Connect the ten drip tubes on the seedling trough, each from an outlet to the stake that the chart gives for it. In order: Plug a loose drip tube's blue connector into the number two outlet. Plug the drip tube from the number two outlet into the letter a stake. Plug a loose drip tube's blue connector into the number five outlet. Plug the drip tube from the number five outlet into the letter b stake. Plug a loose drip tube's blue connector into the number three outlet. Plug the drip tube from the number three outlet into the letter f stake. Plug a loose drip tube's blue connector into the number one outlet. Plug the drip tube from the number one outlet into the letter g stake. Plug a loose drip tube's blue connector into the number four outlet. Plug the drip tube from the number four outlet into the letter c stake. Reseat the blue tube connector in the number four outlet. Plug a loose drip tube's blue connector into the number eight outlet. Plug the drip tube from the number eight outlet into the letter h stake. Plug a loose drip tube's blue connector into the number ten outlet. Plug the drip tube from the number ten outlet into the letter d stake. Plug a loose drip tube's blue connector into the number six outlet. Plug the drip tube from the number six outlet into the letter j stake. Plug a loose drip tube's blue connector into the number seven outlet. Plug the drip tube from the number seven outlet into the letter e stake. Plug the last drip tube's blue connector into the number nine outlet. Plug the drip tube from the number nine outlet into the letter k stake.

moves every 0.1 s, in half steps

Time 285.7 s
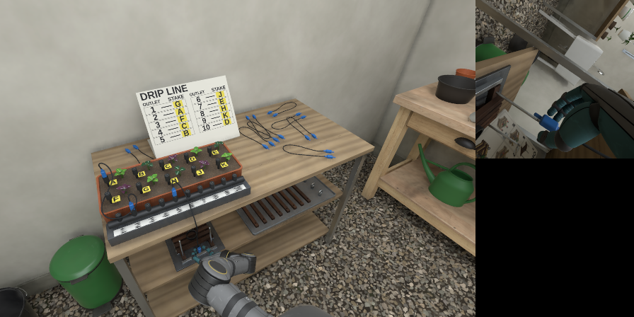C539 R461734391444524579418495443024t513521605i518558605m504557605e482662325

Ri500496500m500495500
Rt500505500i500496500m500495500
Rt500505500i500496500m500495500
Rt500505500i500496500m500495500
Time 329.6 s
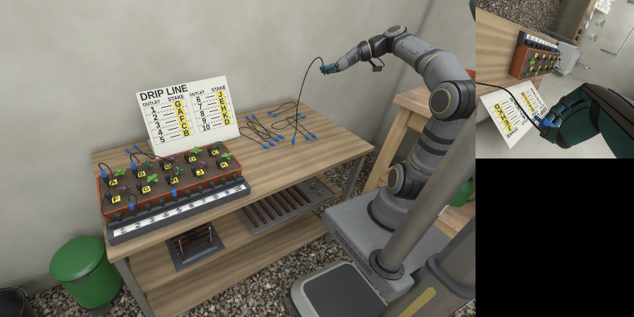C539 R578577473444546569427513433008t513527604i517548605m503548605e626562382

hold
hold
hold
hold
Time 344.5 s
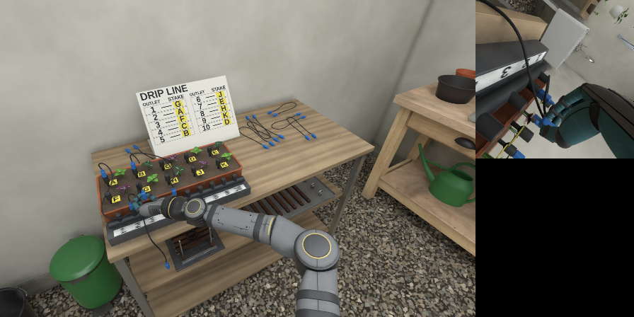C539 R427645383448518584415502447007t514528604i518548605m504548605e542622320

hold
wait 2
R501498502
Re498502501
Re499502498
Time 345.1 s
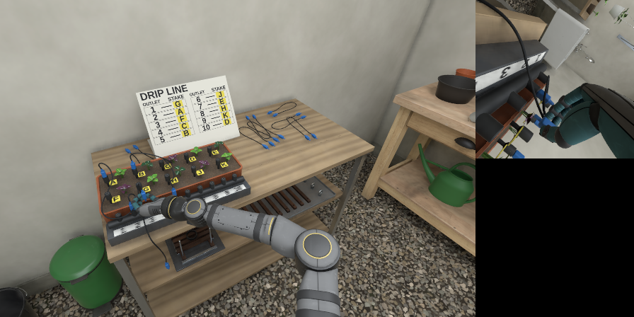C539 R427644383448518584415501447007t514528604i518548605m504548605e542622320

R500498500e499502498
Re499504496
Re497506497
Re498508494
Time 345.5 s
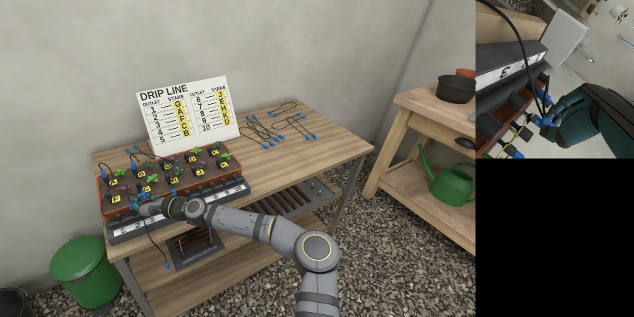C539 R427645383448518584415502447007t514528604i518548605m504548605e542622320

Re498506492
Re497508490
Re495510489
Re494512487
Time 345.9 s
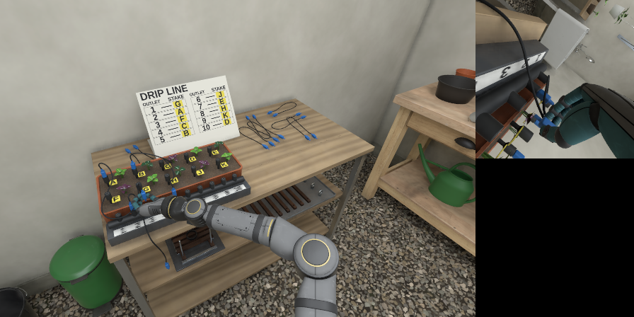C539 R427645383448518584415502447007t514528604i518548605m504548605e541623319

R500498500501500502500e494512485
Rt501515495e494514485
Re494514485
Re494514487
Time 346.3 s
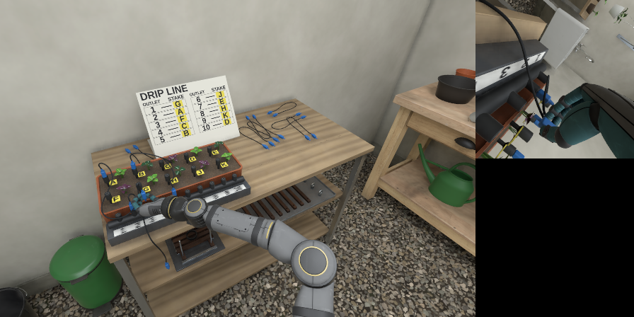C539 R427644383448518584415501447008t514528604i518548605m504548605e540625316

R500500500e495512489
Re495510491
hold
hold
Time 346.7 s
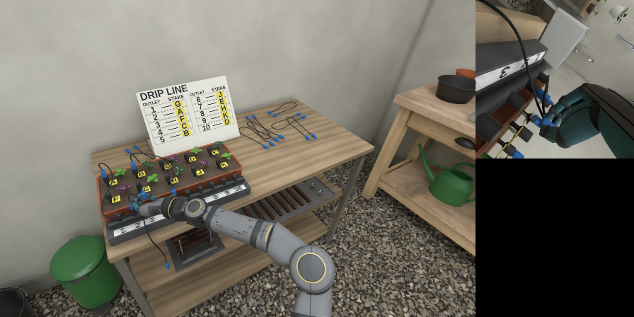C539 R427644383448518584415501447008t514528604i518548605m504548605e539627315

hold
hold
R500504500
R500506500
R500510500502500501500
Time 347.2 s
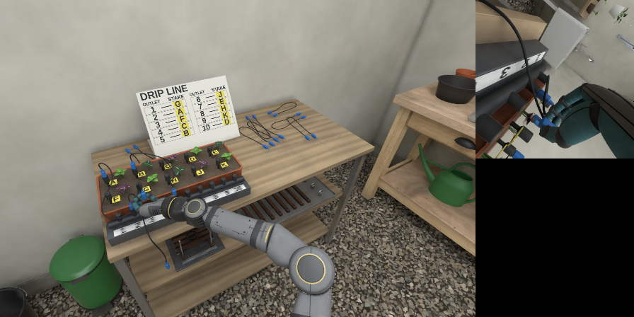C539 R427645382448518584415501447008t514528604i518548605m504548605e539627315

R500510500
R502512499503500503500
R502512499
R502512501503500503500e509528508
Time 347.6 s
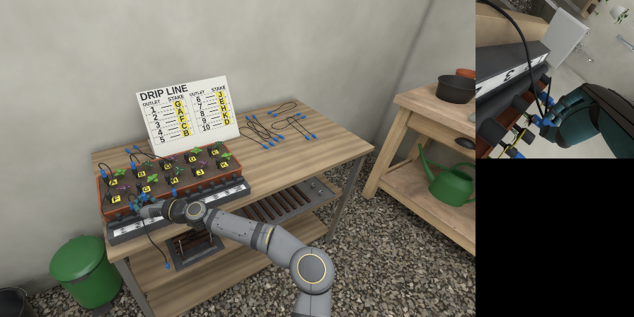C539 R427646382448516584415501447008t514528604i518548605m504548605e540630316

R502512501
R501512502
R501512502502500501500
hold
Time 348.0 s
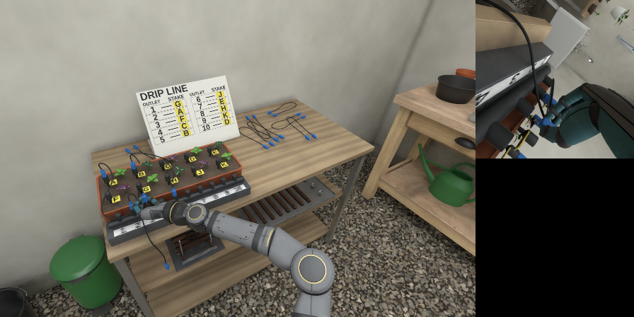C539 R427648383448515584415501447008t514528604i518548605m504548605e541633317

hold
hold
hold
hold
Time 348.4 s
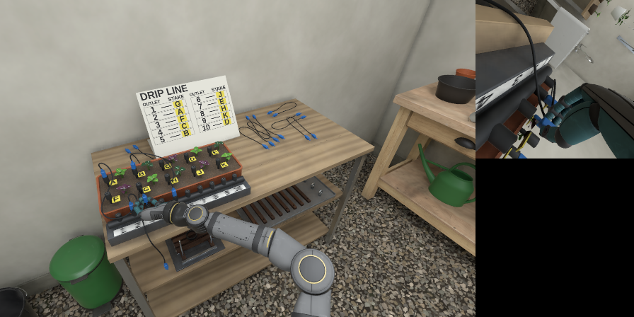C539 R427649383448514584415501447008t514528604i518548605m504548605e541634317

hold
hold
hold
hold
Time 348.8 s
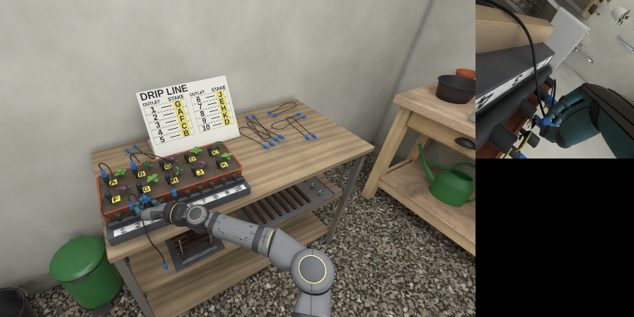C539 R427649383448514584415501447008t514528604i518548605m504548605e541634317

hold
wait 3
R501500502
R501502502
hold
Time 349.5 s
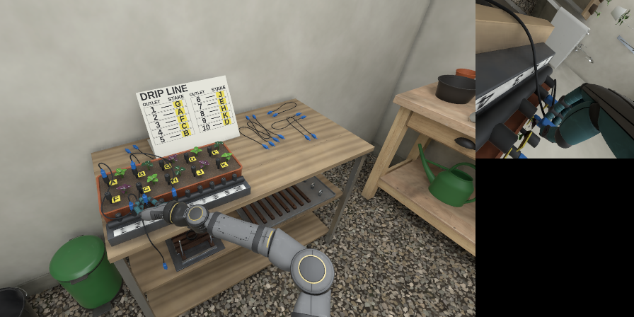C539 R427649383448514584415501447008t514528604i518548605m504548605e541634317

R500504500
R500504500
R500504500
R500504500
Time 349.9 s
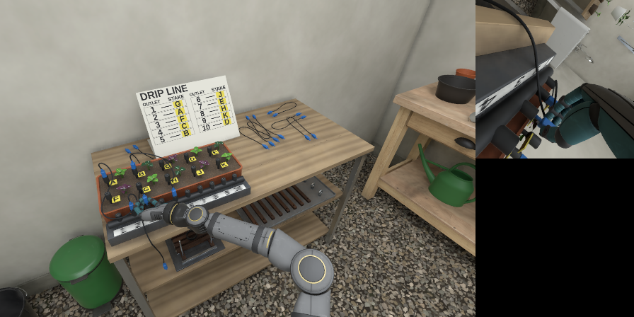C539 R427650383448514584415501447008t514528604i518548605m504548605e541635317

R500504500
R500504500
R500504500
hold
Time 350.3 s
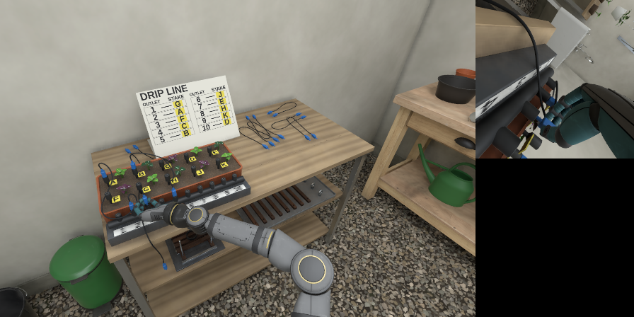C539 R427650383448514584415501447007t513528604i518547605m504548605e541635318

hold
R502502501
hold
hold
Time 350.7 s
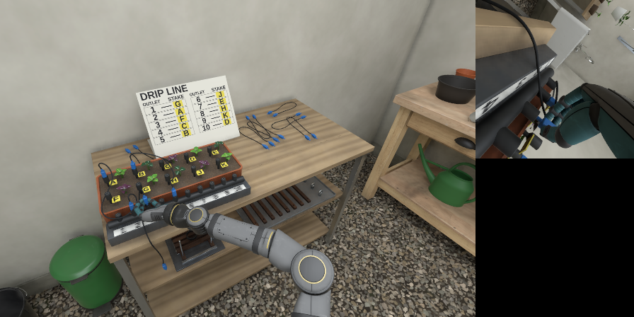C539 R427650383448514584415501447007t513528604i518547605m504548605e541635318

hold
R501502502t503519493i499489496m500494497
R501504502t503520492i499488496m500493497
Ri499488495
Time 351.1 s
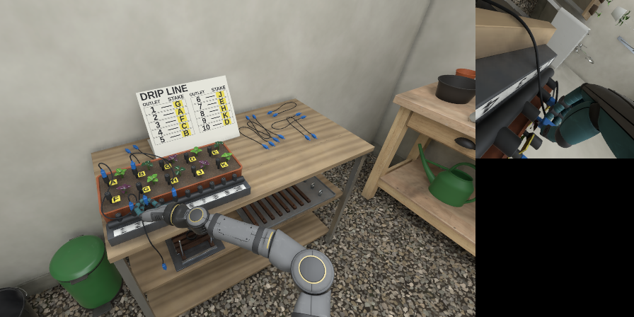C539 R427651383448514584415501447006t513529604i518547606m504548605e541636318

R501508502
R500508500
R500510500
R500508500
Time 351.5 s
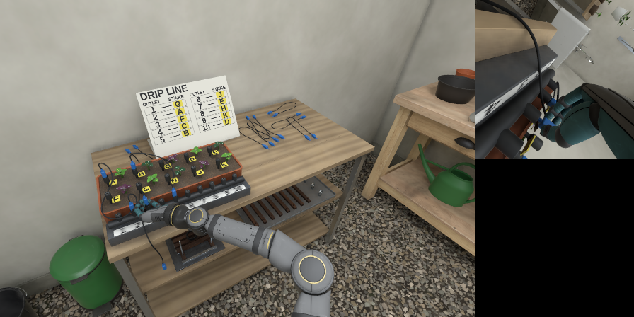C539 R427651383448514584415501447006t513529604i519547605m504548605e541636318

R500510500
R501510502
R501510502
R501512502
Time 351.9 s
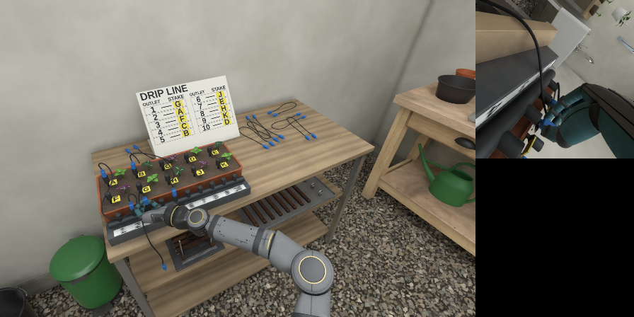C539 R427652382448513584415501447006t512529604i519547605m504548605e541637318

R501512504
R501514504
R501514504
R501516504t506520492m500492496
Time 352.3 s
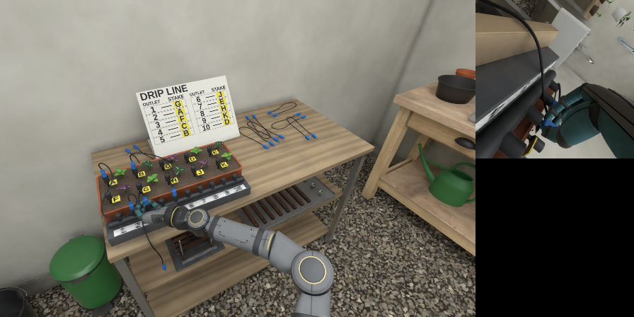C539 R427652383448513584415501447006t511529604i518547605m504548605e541637318

hold
R501516502
R501514502
R501514502
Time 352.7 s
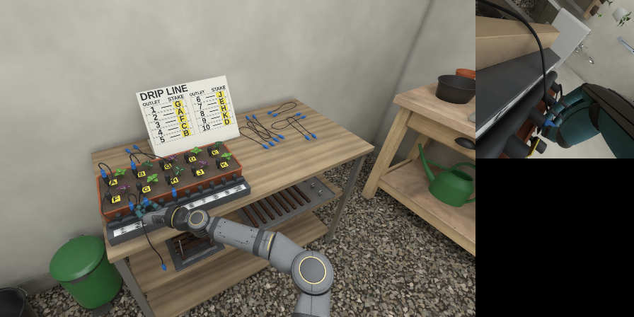C539 R428653383448513584415501447006t511529604i519547605m503548605e542638318

R499514502
R499516502
Rt508520492i498487495
R499500502500500500500
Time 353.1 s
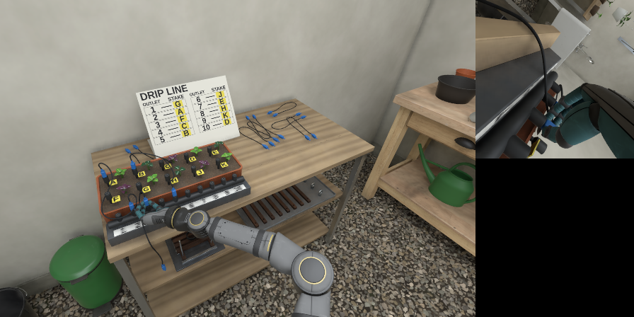C539 R428654383448513584415501447006t511529604i517547605m503548605e542639318

hold
hold
hold
hold
hold
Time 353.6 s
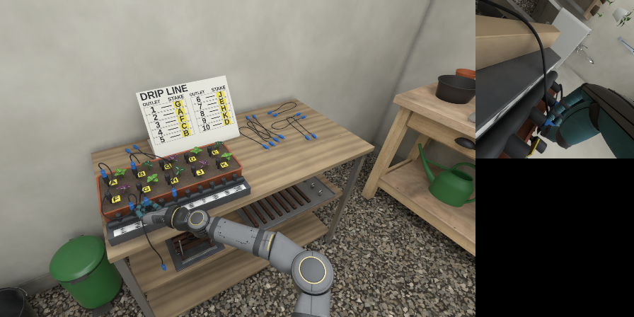C539 R427653383448513584415501447006t513529604i516547606m503548605e542638318

R501500502498500501500
R501498502
R501496502
hold
R498496501
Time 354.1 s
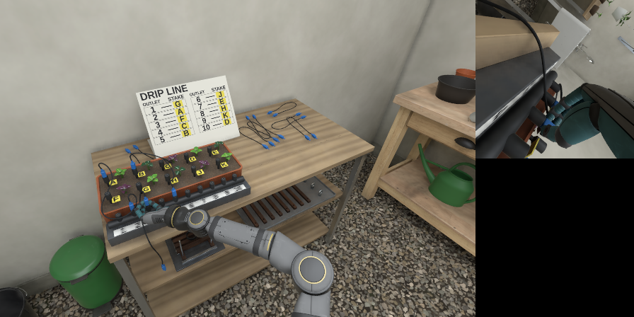C539 R428653383448514584415500447006t513529604i517547606m503548605e542638318

hold
hold
R500498500500500500500
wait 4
R498496501t504520491m500494497
hold
R498494501
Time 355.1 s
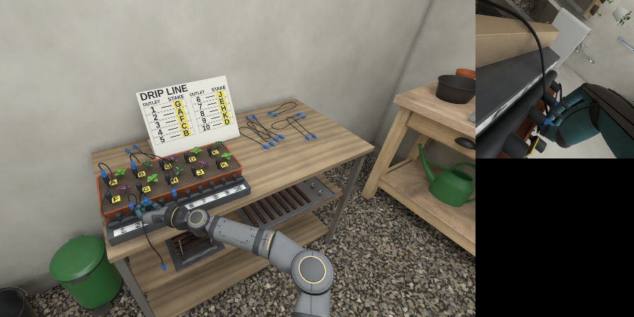C539 R427653383448514584415501447006t514529604i517547606m503548605e542637318

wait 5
R500500500t501510497i500493498m500497499
R500502500t499500500i500499500m500499500
R500504500t500499500i500501500m500501500
Rt500499500i500502500m500502500
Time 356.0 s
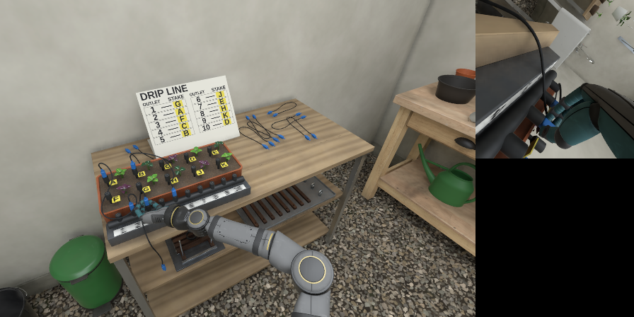C539 R427653383448514584415501447009t514526604i517548606m502548605e542637318

Rt501499500i500502500m500503500
Rt501498500i500503500m500503500
Rt500493500i500509499m500508500
Rt499493500
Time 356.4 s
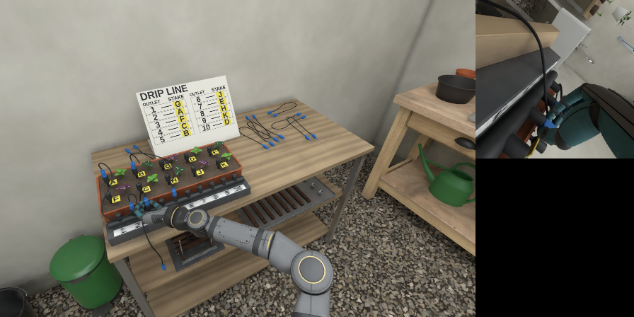C539 R427653383448514584415501447016t515524604i517552606m502552605e542638318

Rt499496500m501505500
Rt499500500i501502500m501503500
Rm501503500
hold
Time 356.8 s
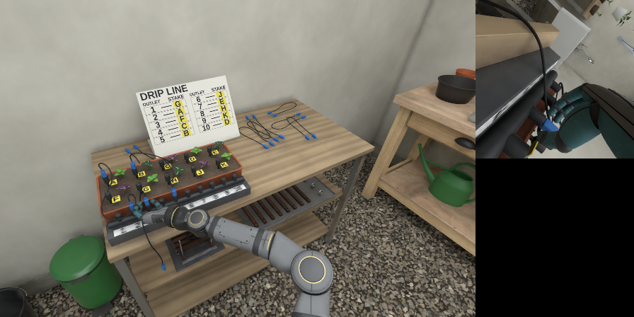C539 R427653383448514584415500447024t513520604i518558605m503557605e542638318

Rm501503501
hold
Rm500502501
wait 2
R505500490
R513500480t499499500i500501500
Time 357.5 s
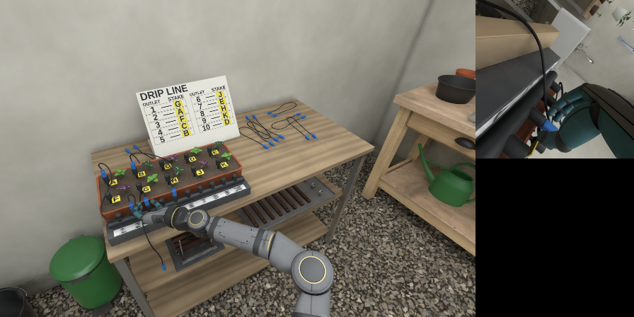C539 R428653382448514584415500447025t513521604i518558605m504559605e542638318

R525500464
R533498451m500501500
R542498438498500499500i500501500
R547496426495502497500t500499500i500501500
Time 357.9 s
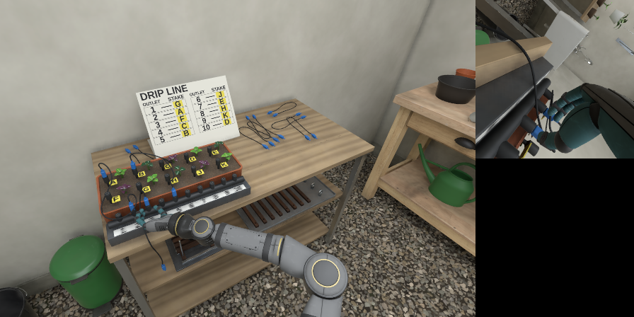C539 R432653376448514584415500447027t513520604i518559605m504560606e548637316

R551498418490502495500i500501500
R551498416485502492500t500498500i500501500
R550500421485502490500i500501500
R545502426485502490500i500501500m500501499
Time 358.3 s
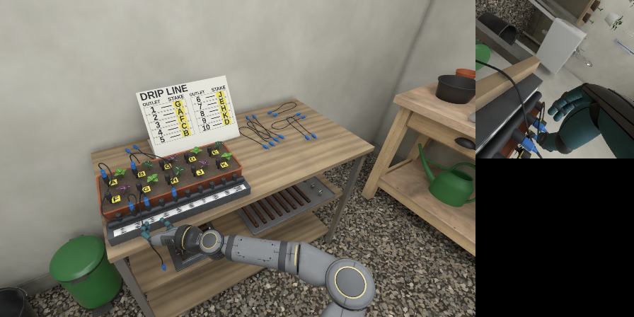C539 R440653362450521584414500449029t512518604i518560605m504560605e556629308

R538502439488502493500
R530500454490500495500m500501500
R519500472493500496500
hold
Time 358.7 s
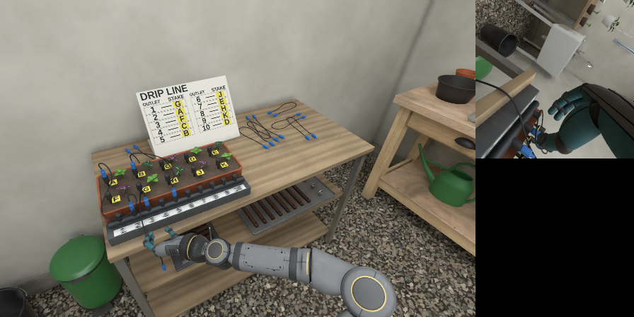C539 R445653355451527583414500449030t512518604i518561605m504561605e561622302

hold
hold
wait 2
R501504502
R501514502e500518500
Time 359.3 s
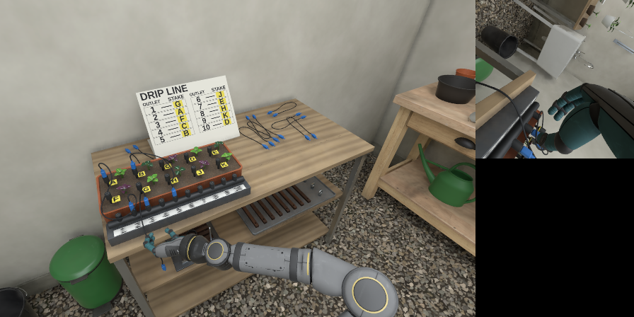C539 R445654355451528583414500449030t512518604i518561605m504561605e561621301

R500528500e500530500
R500542500e500546500
R500554500e501556502
R501568502e502566506
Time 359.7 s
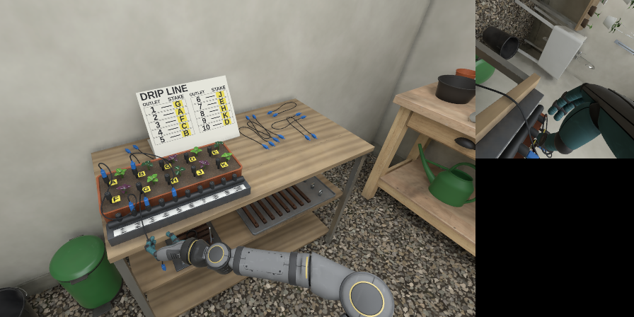C539 R445659355451528583414500449030t512518604i518561605m504561605e561627301

R501568502e501566504
R500568500e501566504
R500564500e501562502
R500560500e500560500
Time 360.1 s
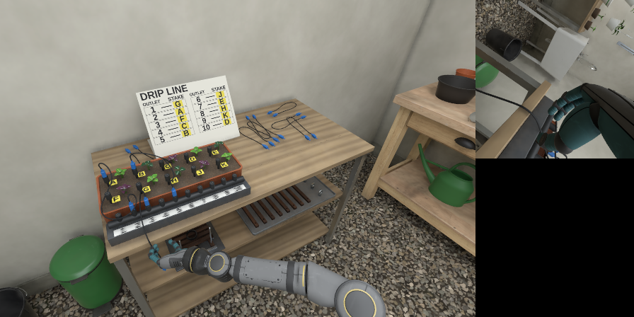C539 R445669355451528583414500449030t512518604i518561605m504561605e561637302

R500560500e500560500
R500560500e500560500
R500558500e500558500
R500556500e500556500
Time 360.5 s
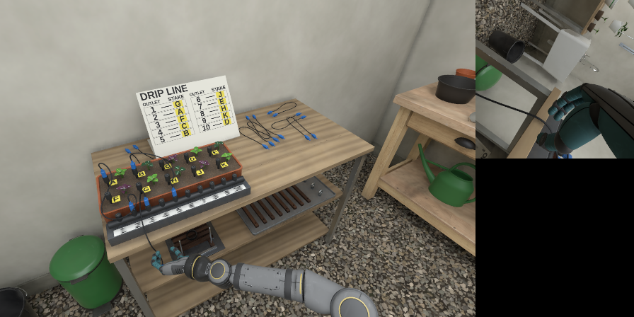C539 R445678355451528583414500449030t512518604i518561605m504561605e561646302

R500554500e499554498
R501556502e499556498
R501560502e500560500
R501558502e500560500
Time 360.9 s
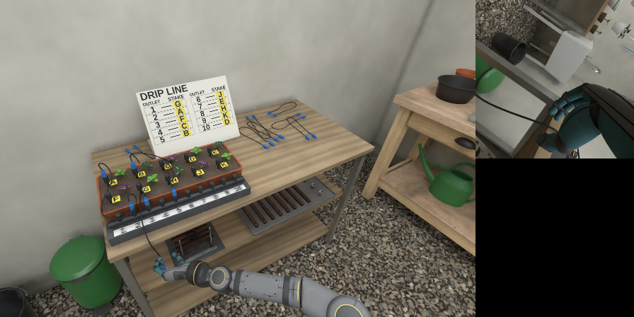C539 R445687355451528583414500449030t512518604i518561605m504561605e561654302

R500560500e500560500
R500558500e500560500
R500558500e499558498
R500560500e500560500
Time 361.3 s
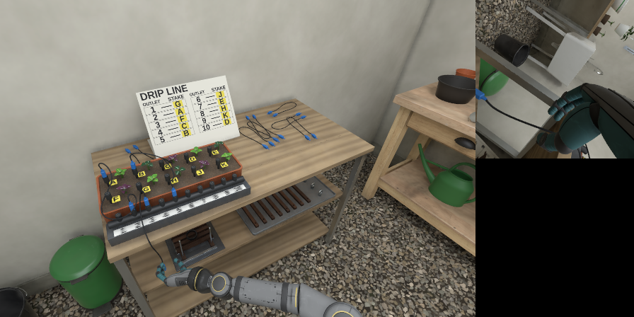C539 R445696355451528583414500449030t512518604i518561605m504561605e561663302

R500558500e500560500
R500554500e499556498
R500542500e498546494
R501528502
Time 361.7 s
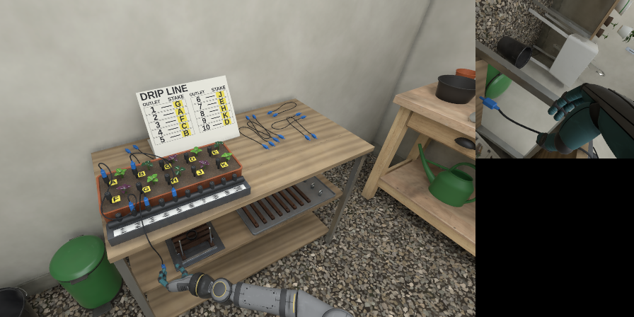C539 R445704355451528583414500449030t512518604i518561605m504561605e561672301

hold
hold
hold
hold
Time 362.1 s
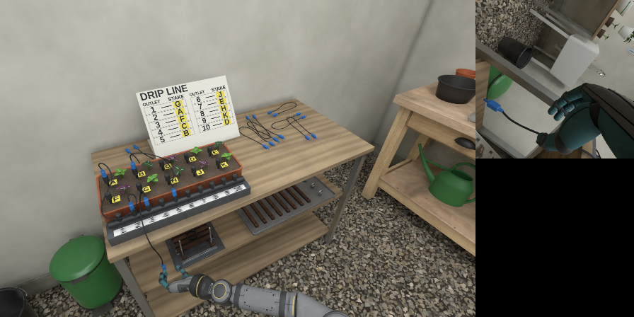C539 R445706355451528583414500449030t512518604i518561605m504561605e561674301

hold
R496504495498500499500
R493508490493502498500
R490510486490504495500
R490512486488504495500
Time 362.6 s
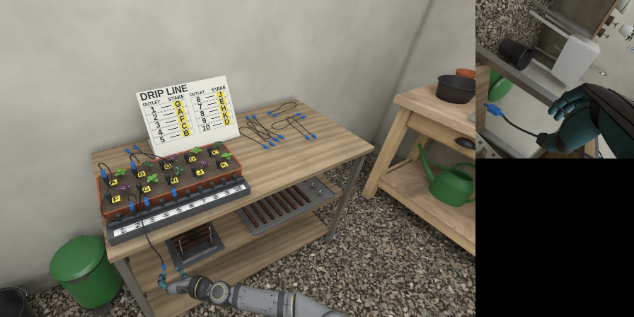C539 R444707354452530582414500450030t512518604i518561605m504561605e560672301

R490514486488504493500
R490514486488504495500
R493510490
R496506493495502497500
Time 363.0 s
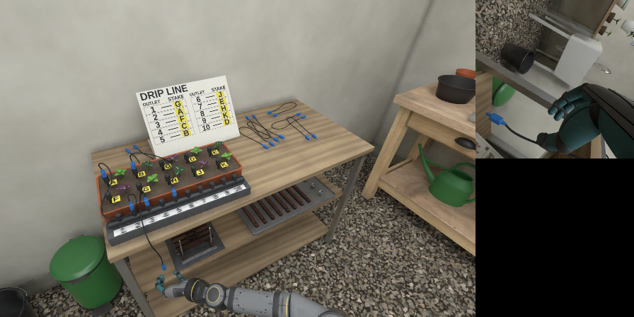C539 R443709352455536581413499452030t512518604i518561605m504561605e557668300

hold
hold
hold
hold
R493508506501504498500
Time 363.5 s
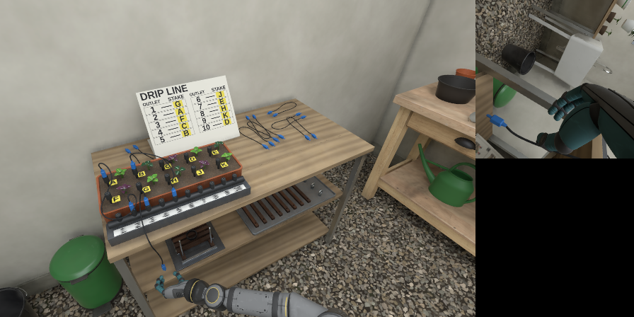C539 R442709351455537581412500452030t512518604i518561605m504561605e556667299

R486520510501508496500
R472536519502514491500t501504500i500497500m500498500
R461550524503518489500t500501500i500498500
R451564531504524486500t500503500
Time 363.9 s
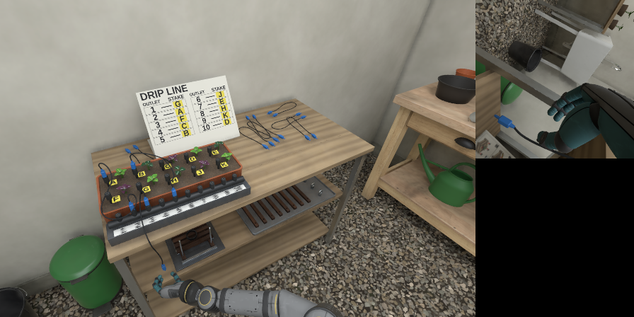C539 R439715354462538584409504458026t513520604i518559605m504560605e550666302

R447572534504526486500t501507499i500495499m500497499
R452572541505524488500t500501500i500499500m500499500
R460568543504518491500t500505499i500496499m500498499
R473556541t499497501i500502501m500500501
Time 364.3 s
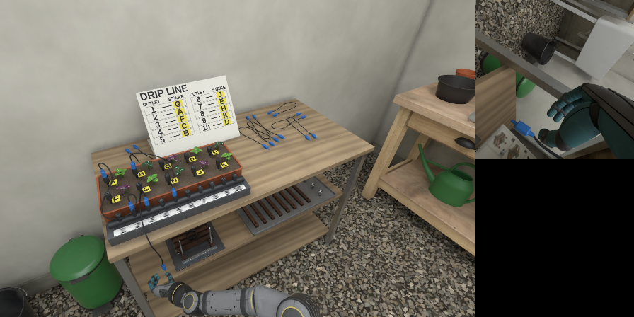C539 R432724360474538588406509468021t513523604i518556605m504558605e537667307

R483544534
R490526524
hold
Rt500499500
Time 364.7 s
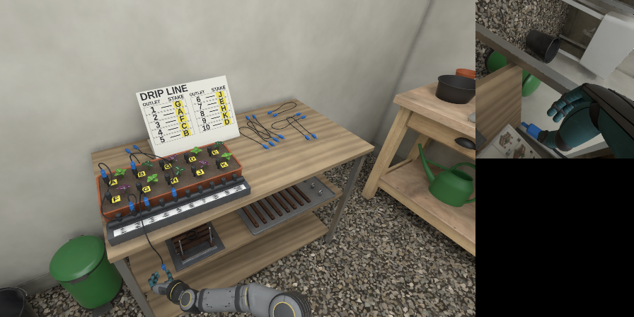C539 R430730364476539589405511470024t512521605i518558606m504558606e533671311

R501502502
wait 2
R502500501501496502500
R506500505503492503500
R510502507504484507500
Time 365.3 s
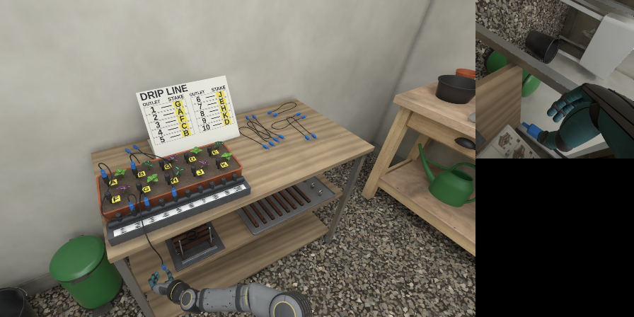C539 R430730364475538589406510469025t512520605i518558606m504558606e534672311

R516504512507478510500
R517506516508474514500
R516508520508476514500e559582522
R509510524505482511500
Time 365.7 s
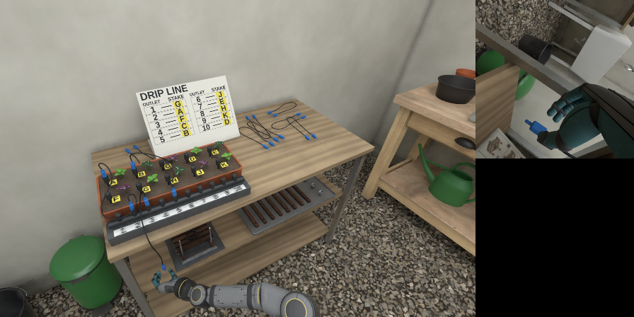C539 R432731366463533587409506458025t512520605i518558606m504558606e542682315

R499510525
R494510523
R492508517
hold
